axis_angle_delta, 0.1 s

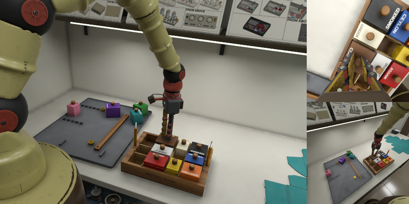R 621 -8 965, 0 -1 -100, -58 -82 1, 19. Base. Camera -55 -549 1545, 65 61 -45, 71 -70 6

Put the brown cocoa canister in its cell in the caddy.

position: 0.1 0.0 -0.5; gripper: 0.0
base: 0.0 0.0 0.0
